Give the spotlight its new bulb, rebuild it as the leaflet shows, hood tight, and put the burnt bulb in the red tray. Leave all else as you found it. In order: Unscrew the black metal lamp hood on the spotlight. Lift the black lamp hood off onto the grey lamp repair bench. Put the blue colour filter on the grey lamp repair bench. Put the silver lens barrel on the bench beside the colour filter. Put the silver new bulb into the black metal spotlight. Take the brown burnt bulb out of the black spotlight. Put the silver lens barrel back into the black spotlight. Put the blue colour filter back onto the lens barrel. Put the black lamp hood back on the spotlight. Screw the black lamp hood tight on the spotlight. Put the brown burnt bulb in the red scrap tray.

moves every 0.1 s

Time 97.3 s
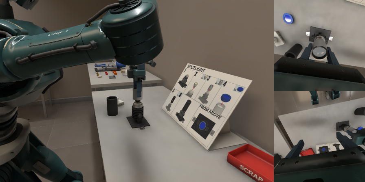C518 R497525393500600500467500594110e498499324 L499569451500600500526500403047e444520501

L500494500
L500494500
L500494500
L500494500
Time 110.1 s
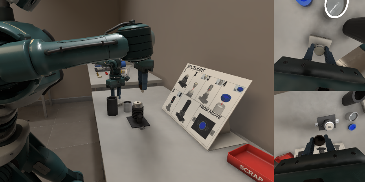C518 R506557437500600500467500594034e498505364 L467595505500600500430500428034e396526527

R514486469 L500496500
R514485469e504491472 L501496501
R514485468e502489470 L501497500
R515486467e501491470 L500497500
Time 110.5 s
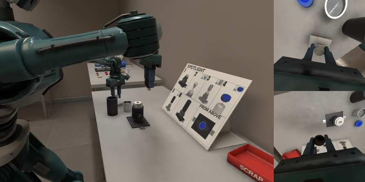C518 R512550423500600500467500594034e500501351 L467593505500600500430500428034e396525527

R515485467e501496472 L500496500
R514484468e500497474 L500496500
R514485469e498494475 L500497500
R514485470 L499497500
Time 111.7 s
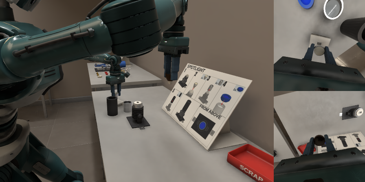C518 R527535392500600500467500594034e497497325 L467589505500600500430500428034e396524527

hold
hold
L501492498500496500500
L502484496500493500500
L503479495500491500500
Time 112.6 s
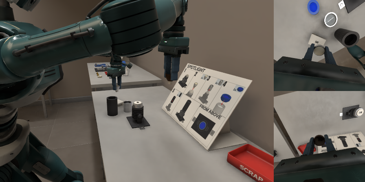C518 R527535392500600500467500594034e497497325 L470575500500600500448500415034e399520527

L514479479500486500500
L516484474500485500500
L518489472500485500500
L519495469500485500500
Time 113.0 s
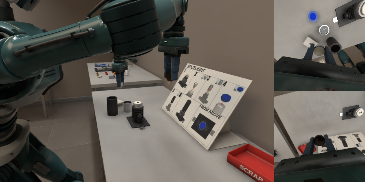C518 R527535392500600500467500594034e497497325 L477568490500600501468501405034e410519524

L519498468500484500500
L519499468500484500500
L520498469499485500500
L519498469500485499500
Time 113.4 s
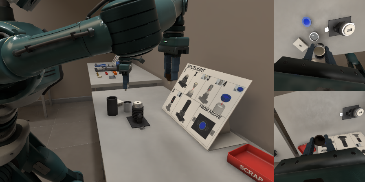C518 R527535392500600500467500594034e497497325 L485567476499600500492500400034e424519518

L518499469500485499500
L517498470500485500500
L517497472500485500500
L517497473500486499500e521495482
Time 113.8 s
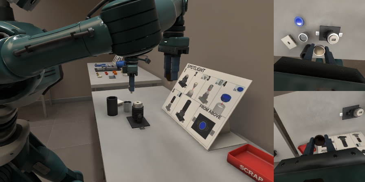C518 R527535392500600500467500594034e497497325 L493566463499600501515501401034e435519510

L516499474500488499500
L514504477500492500500
L511510482500496500500
L507514489
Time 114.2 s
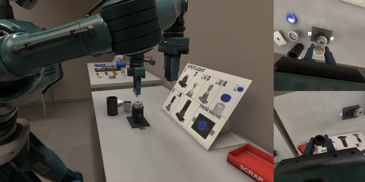C518 R527535392500600500467500594034e497496325 L499568453500600501528501404034e443519502

L502516495
L500511498499500500500
hold
L500500500
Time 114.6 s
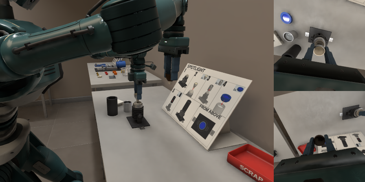C518 R527535392500600500467500594034e497496325 L500572451500600500528500404034e444521501

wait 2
L500501500
L500502500
L500503500
L500504500
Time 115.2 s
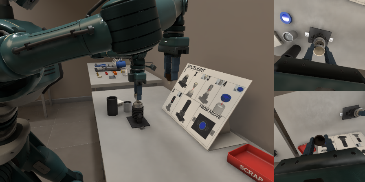C518 R527535392500600500467500594034e497496325 L500573451500600500528500404034e444522501

L500504499
L500503499
L500503500
L500503501
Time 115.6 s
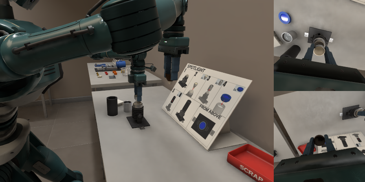C518 R527535392500600500467500594034e497496325 L500575451500600500528500404034e444522501

L500504501
L499504500
L499503500
L499503500
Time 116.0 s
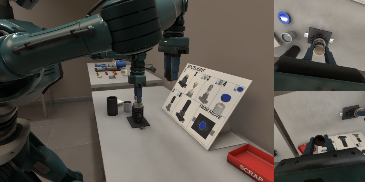C518 R527535392500600500467500594034e497496325 L500576451500600500528500404034e444523501

L500500500500500500500
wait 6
L499500501
L499501501
L499502500
hold
L499503500
hold
hold
L499501501500500501500
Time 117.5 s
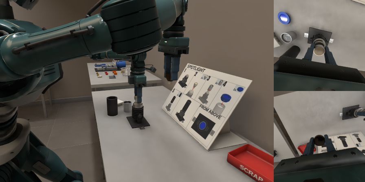C518 R527535392500600500467500594034e497496325 L500576451500600500528500404034e444523501

L499500501
L499499500
hold
hold
L499498500
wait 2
L500500500500500500500
hold
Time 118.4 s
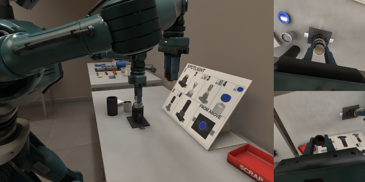C518 R527535392500600500467500594034e497496325 L500576451500600500528500404034e444523501

hold
hold
L500500500500500500528
hold
hold
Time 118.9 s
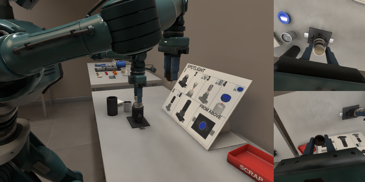C518 R527535392500600500467500594034e497496325 L500576451500600500528500404048e444523501

hold
hold
hold
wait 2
L499490500
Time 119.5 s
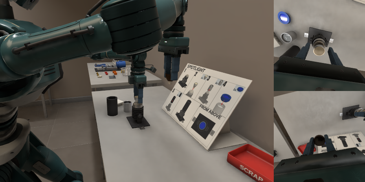C518 R527535392500600500467500594034e497496325 L500576451500600500528500404062e444523501

L498481501
L498477505
L496479510
L492486519
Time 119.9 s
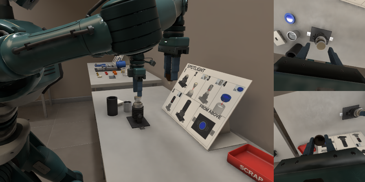C518 R527535392500600500467500594034e497496325 L499567453500600500528500404062e443519503

L487495528
L485500533
L484503534
L483505536
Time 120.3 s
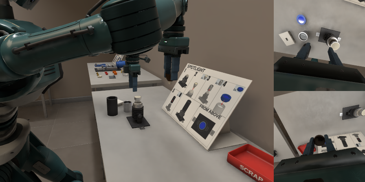C518 R527535392500600500467500594034e497496325 L493566467500600500528500404062e433519512

L482507537
L484514533
L488522528
L492530520
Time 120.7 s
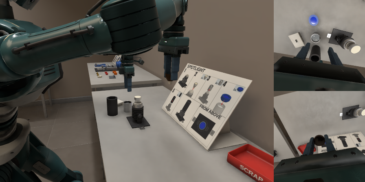C518 R527535392500600500467500594034e497496325 L486572481500600500528500404062e421521519

L495535512
L498536505
L499534502
L500532500
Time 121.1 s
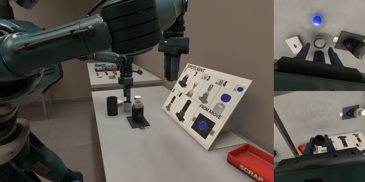C518 R527535392500600500467500594034e497496325 L484588484500600500528500404062e418527520

L501530500
L501526499
L501521499
L501512499
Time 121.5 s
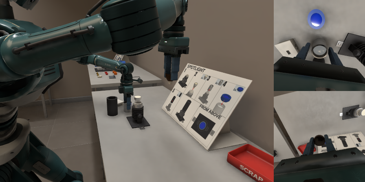C518 R527535392500600500467500594034e497496325 L485599484500600500528500404062e419532518

L500504500
hold
hold
L500500500500500500494
